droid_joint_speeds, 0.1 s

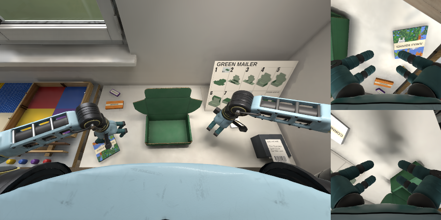R joints 69 72 -102 127 -116 68 104, 333 -252 895, 1 2 -100, -73 69 1, 44, tips 19 -30 115, 19 30 114, -19 30 114, -19 -30 114. L joints 14 72 -51 136 -128 80 172, 284 243 893, 0 -1 -100, -39 92 -1, 44, tips 19 30 114, 19 -30 114, -19 -30 114, -19 30 114. Torso joints 793. Base. Head 0 62. Camera 115 0 1474, 47 0 -88, 0 -100 0

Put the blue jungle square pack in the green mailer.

[0.05, 0.08, -0.03, -0.31, 0.12, -0.07, -1.00, 0.60, 0.000, 0.000, 0.000, 0.000, 0.000, 0.000, 0.000, 0.000, 0.000, 0.000, 0.000, 0.000, -1.07, 0.29, 0.96, -0.11, 0.13, -0.34, -0.03, 0.61, 0.000, 0.000, 0.000, 0.000, 0.000, 0.000, 0.000, 0.000, 0.000, 0.000, 0.000, 0.000, 0.005, 0.000, 0.000, 0.00, 0.00, 0.00]
